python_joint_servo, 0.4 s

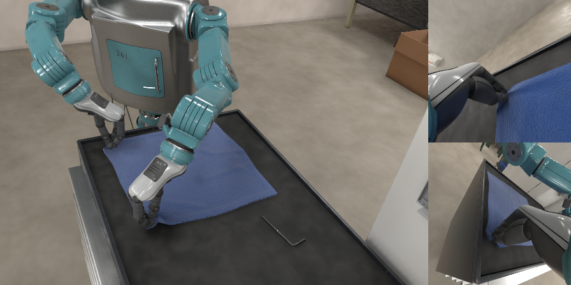R joints 111 -16 -99 31 -45 69 116, 570 153 899, 2 1 -100, -24 97 1, 0, tips 13 43 125, 21 49 125, 4 48 125. L joints 94 25 -32 33 54 -73 -28, 756 350 899, 2 1 -100, -93 37 -1, 0, tips 16 -38 125, 20 -51 126, 5 -49 125. Torso joints 167. Camera 1237 609 1488, -77 -22 -59, -33 94 8
right.servo_j([1.942, -0.279, -1.727, 0.543, -0.793, 1.212, 2.027])
right.gripper.move(0.000)
right.move_thumb(0.013, 0.043, 0.125)
right.move_index(0.021, 0.049, 0.125)
right.move_middle(0.004, 0.048, 0.125)
left.servo_j([1.643, 0.443, -0.556, 0.581, 0.948, -1.269, -0.488])
left.gripper.move(0.000)
left.move_thumb(0.016, -0.038, 0.125)
left.move_index(0.020, -0.051, 0.126)
left.move_middle(0.005, -0.049, 0.125)
torso.move(0.167)

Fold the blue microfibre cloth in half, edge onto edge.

right.servo_j([1.939, -0.289, -1.727, 0.525, -0.793, 1.222, 2.021])
right.move_thumb(0.018, 0.069, 0.112)
right.move_index(0.019, 0.031, 0.117)
right.move_middle(0.005, 0.039, 0.121)
left.servo_j([1.647, 0.439, -0.556, 0.561, 0.948, -1.264, -0.500])
left.move_thumb(0.018, -0.068, 0.113)
left.move_index(0.019, -0.032, 0.117)
left.move_middle(0.005, -0.042, 0.121)
